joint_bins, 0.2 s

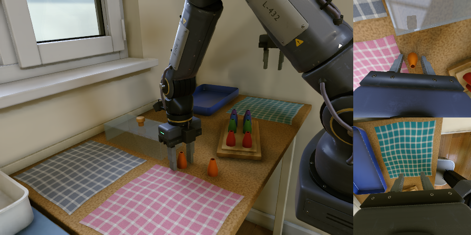R joints -23 22 -43 97 -5 61 68, 442 -330 191, 0 0 -100, -99 -14 0, 45. L joints -4 41 -11 108 -25 33 7, 442 221 17, 0 0 -100, -17 -98 0, 48. Torso joints 505. Base. Camera 24 669 397, 64 -67 -37, -73 -68 -4

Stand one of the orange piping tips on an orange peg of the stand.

128 128 128 128 128 128 128 103 128 128 128 128 128 128 128 103 128 128 128 128
